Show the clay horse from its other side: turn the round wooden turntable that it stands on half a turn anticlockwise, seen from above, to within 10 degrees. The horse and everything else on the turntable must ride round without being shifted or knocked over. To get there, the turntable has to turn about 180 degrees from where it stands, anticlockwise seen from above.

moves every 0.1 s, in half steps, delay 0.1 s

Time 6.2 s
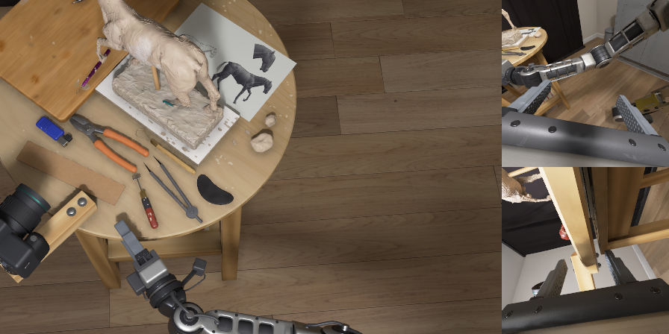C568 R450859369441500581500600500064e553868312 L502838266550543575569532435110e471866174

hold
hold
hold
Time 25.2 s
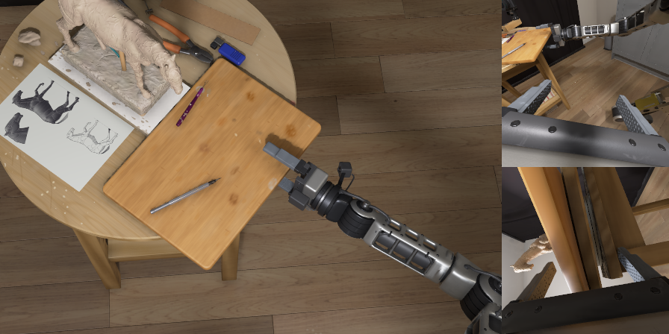C568 R519860406418500558500600500105e625863336 L502838266550543575569532435110e471866174

R503498499
R518498489
R541500475
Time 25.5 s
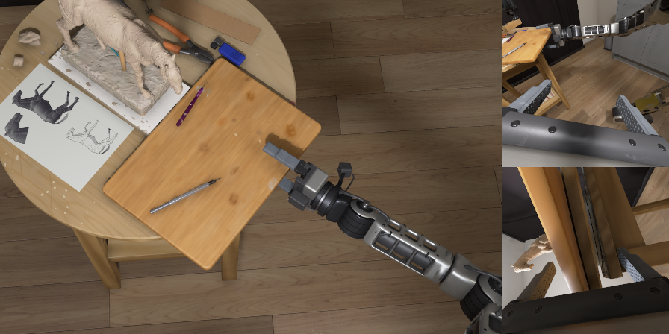C568 R519859406418500558500600500105e626863335 L502838266550543575569532435110e471866174

R560504463
R571504455498500499500
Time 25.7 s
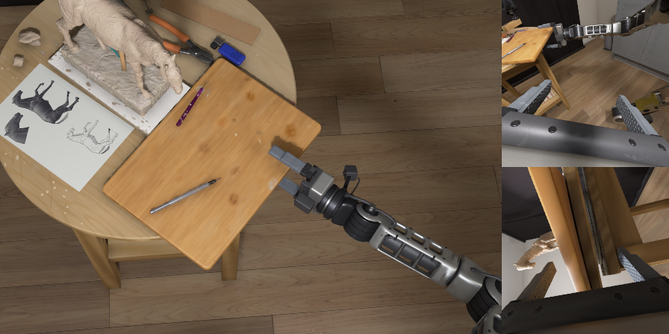C568 R525859403418500558500600500105e633863332 L502838266550543575569532435110e471866174

R574512454493500492500
R570518457487500479500
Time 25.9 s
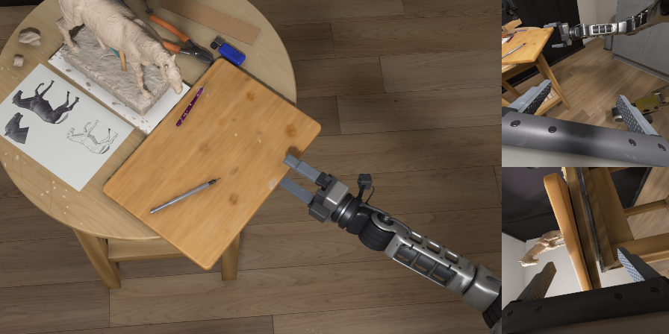C568 R531860399418501558500600499105e637863329 L502838266550543575569532435110e471866174

R558524462482500471500
R545530468480500470500
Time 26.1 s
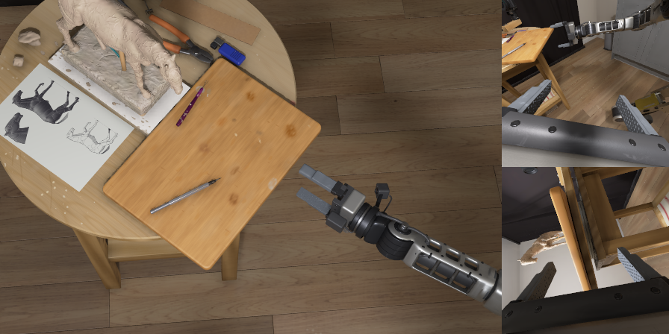C568 R540862393419512557510599493105e650850327 L502838266550543575569532435110e471866174

R535536474481500473500e528424504
R530540475481498476500e519446499
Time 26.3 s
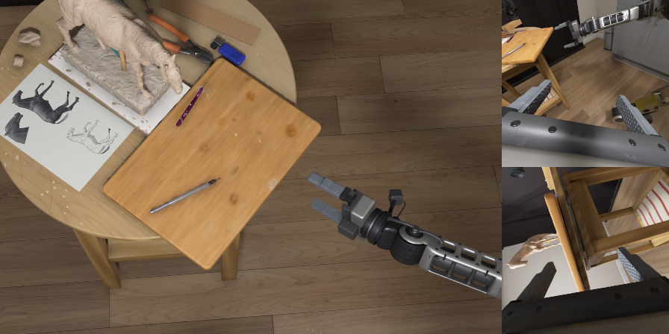C568 R545866390421525556521597486105e653841328 L502838266550543575569532435110e471866174

R527544481486498481500e510466499
R523546483490500485500
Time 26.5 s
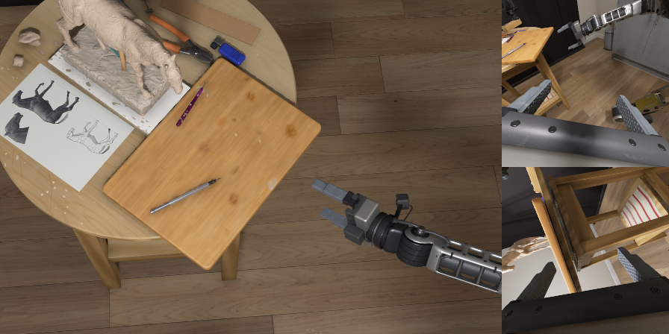C568 R547869388423533554527594481105e654839328 L502838266550543575569532435110e471866174

R515532490
hold
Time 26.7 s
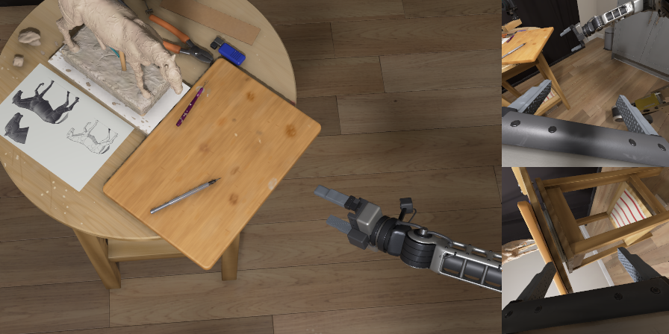C568 R550875386425540553533592477105e655837327 L502838266550543575569532435110e471866174

hold
R500500500
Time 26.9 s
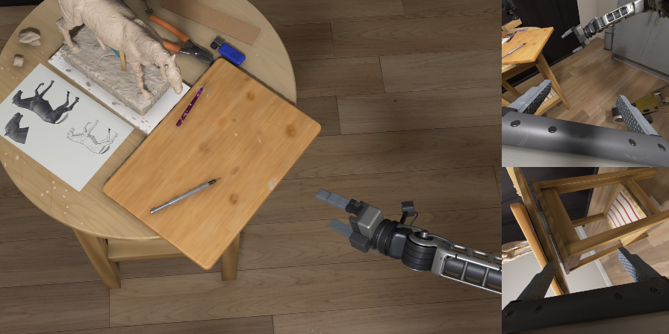C568 R550876386425540553533592477105e655838327 L502838266550543575569532435110e471866174

hold
hold
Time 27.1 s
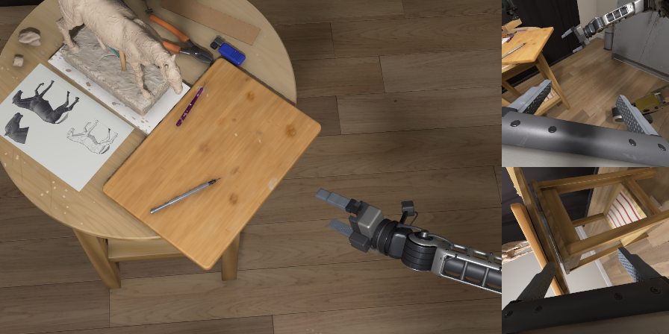C568 R550876386425540553533592477105e655837327 L502838266550543575569532435110e471866174

hold
hold
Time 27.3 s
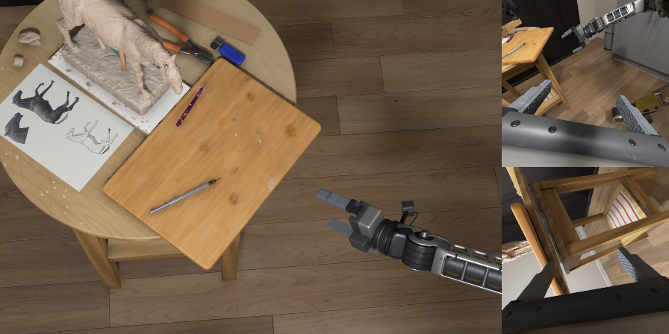C568 R550876386425540553533592477105e655837327 L502838266550543575569532435110e471866174

hold
hold
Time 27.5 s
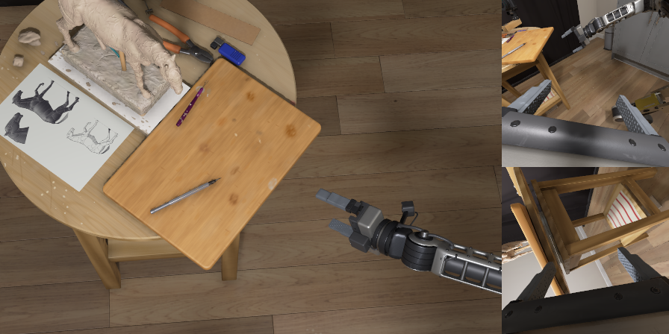C568 R550876386425540553533592477105e655837327 L502838266550543575569532435110e471866174

hold
hold
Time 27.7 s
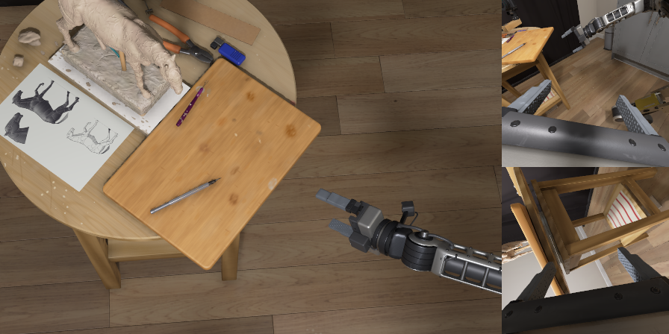C568 R550876386425540553533592477105e655837327 L502838266550543575569532435110e471866174

done
